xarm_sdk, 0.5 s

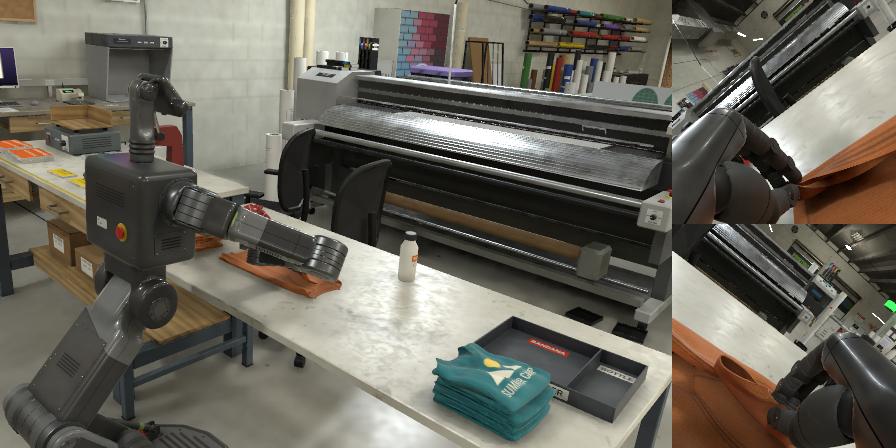R 449 -169 51, 54 1 -84, 84 1 54, 0, tips 15 40 124, 19 55 126, 4 53 125, -13 53 122, -29 55 110. L 513 144 37, 54 1 -84, -84 0 -54, 0, tips 14 -40 123, 22 -52 126, 4 -54 125, -13 -52 122, -29 -54 110. Base. Camera -809 -1375 778, 72 62 -31, 66 -75 6
right.set_servo_cartesian([449.4, -168.5, 51.0, 147.6, -0.1, 90.6])
right.set_gripper_position(0)
right.move_thumb(15.0, 40.3, 124.2)
right.move_index(19.5, 55.0, 126.1)
right.move_middle(4.2, 52.9, 125.3)
right.move_ring(-13.1, 52.5, 121.7)
right.move_little(-28.7, 54.9, 109.8)
left.set_servo_cartesian([512.9, 144.3, 36.6, -147.3, 0.4, -89.9])
left.set_gripper_position(0)
left.move_thumb(13.8, -40.0, 123.3)
left.move_index(22.0, -52.2, 125.8)
left.move_middle(4.0, -53.8, 124.8)
left.move_ring(-13.0, -52.2, 122.3)
left.move_little(-29.0, -54.4, 110.3)
base.move(0.0, 0.0, 0.0)

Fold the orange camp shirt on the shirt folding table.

right.set_servo_cartesian([446.2, -169.9, 45.0, 146.6, -0.1, 90.6])
right.set_gripper_position(253)
right.move_thumb(14.9, 24.6, 124.0)
right.move_index(20.7, 69.1, 125.5)
right.move_middle(4.0, 68.6, 125.3)
right.move_ring(-12.4, 69.3, 121.8)
right.move_little(-27.7, 70.6, 109.2)
left.set_servo_cartesian([509.9, 143.3, 34.6, -146.8, -0.1, -89.4])
left.set_gripper_position(257)
left.move_thumb(15.1, -25.1, 124.2)
left.move_index(20.7, -68.4, 125.2)
left.move_middle(4.0, -68.8, 124.8)
left.move_ring(-12.3, -69.0, 122.0)
left.move_little(-27.4, -70.7, 108.8)
